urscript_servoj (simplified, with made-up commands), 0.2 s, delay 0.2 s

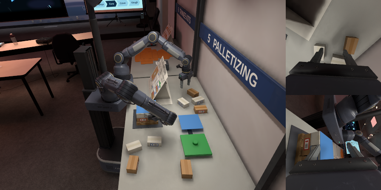R joints 41 60 23 80 -3 107 -44, 341 -253 164, -75 63 -20, -4 26 97, 90. L joints -11 61 -2 62 -20 61 -28, 612 106 132, 0 0 -100, 75 66 0, 66. Torso joints 582. Base. Camera 530 -1178 919, -18 80 -57, 98 17 -7
right: servoj([0.7115, 1.0522, 0.4080, 1.3891, -0.0458, 1.8739, -0.7614])
right: rq_move(45)
left: servoj([-0.1914, 1.0734, -0.0392, 1.0815, -0.3498, 1.0703, -0.4930])
left: rq_move(103)
set_torso([0.582])
set_base([0.000, 0.000, 0.0000])

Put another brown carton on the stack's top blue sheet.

right: servoj([0.7146, 0.9709, 0.4111, 1.3808, -0.1002, 1.8472, -0.7867])
